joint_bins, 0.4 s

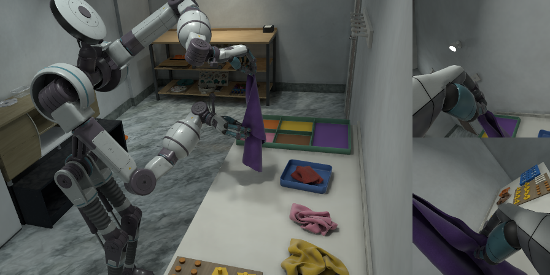R joints 46 1 -52 101 -53 -100 145, 739 53 283, 96 6 -26, 7 -100 0, 5, tips 21 42 154, 29 67 156, 6 68 155. L joints 140 21 -116 107 53 -102 114, 762 63 549, 47 34 -82, -66 -48 -58, 0, tips 24 -57 151, 30 -67 153, 6 -65 155. Torso joints 531. Base. Camera 917 -1452 1024, -21 87 -45, 98 20 -7

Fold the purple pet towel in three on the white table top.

128 126 127 126 126 127 128 90 127 104 132 128 150 130 128 144 129 128 128 128 128 128 128 128 0 128 128 128 128 128 128 128 128 128 128 128 128 128
